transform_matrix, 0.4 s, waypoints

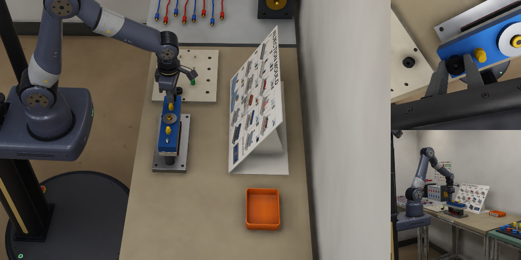R 467 68 138, 0 0 -100, -11 -99 0, 27. Base. Camera 698 -1220 1523, -8 64 -77, 100 8 -4
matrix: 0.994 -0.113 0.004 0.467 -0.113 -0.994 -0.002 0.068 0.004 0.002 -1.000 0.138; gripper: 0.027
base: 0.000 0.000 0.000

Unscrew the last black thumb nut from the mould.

matrix: 0.994 -0.113 0.003 0.467 -0.113 -0.994 -0.003 0.069 0.003 0.002 -1.000 0.138; gripper: 0.042
